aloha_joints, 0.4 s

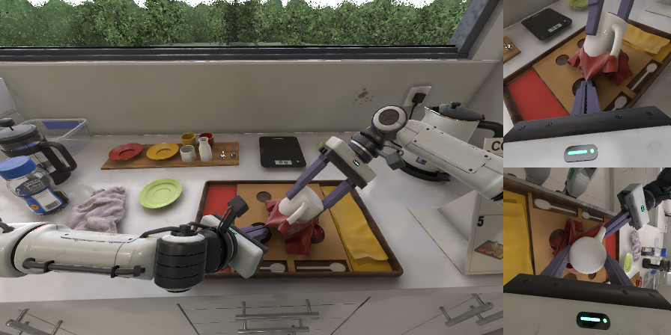R joints 71 47 -67 81 119 -86 -141, 471 -151 87, -22 67 -71, 21 75 63, 76. L joints 70 30 -93 128 25 -67 67, 431 -43 34, 57 -48 -67, -65 -76 0, 2. Torso joints 334. Base. Head -3 39. Camera 153 -5 465, 78 -4 -63, -5 -100 0
[1.213, 0.531, -1.618, 2.231, 0.443, -1.166, 1.163, 0.02, 1.232, 0.827, -1.166, 1.417, 2.082, -1.507, -2.466, 0.59, 0.334, 0.000, 0.000, 0.000, -0.053, 0.680]

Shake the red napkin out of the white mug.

[1.211, 0.538, -1.636, 2.215, 0.499, -1.195, 1.156, 0.00, 1.203, 0.839, -1.147, 1.379, 2.113, -1.499, -2.510, 0.52, 0.333, 0.000, 0.000, 0.000, -0.054, 0.680]
